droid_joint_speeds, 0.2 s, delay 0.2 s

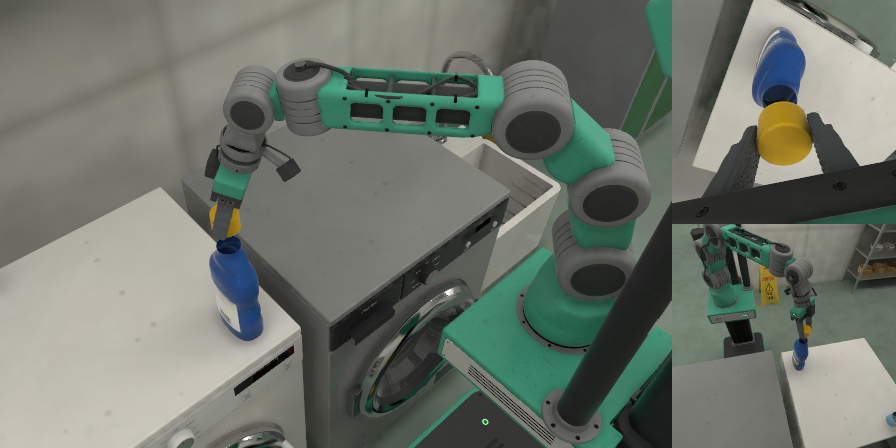R joints -40 11 27 62 0 64 0, 518 385 304, 21 18 -96, -64 77 0, 49. Torso joints 591. Camera -147 736 1074, 51 -46 -73, -66 -75 1

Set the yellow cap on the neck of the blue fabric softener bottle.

[0.00, 0.01, 0.03, 0.03, 0.00, -0.06, 0.00, 0.74, 0.000]
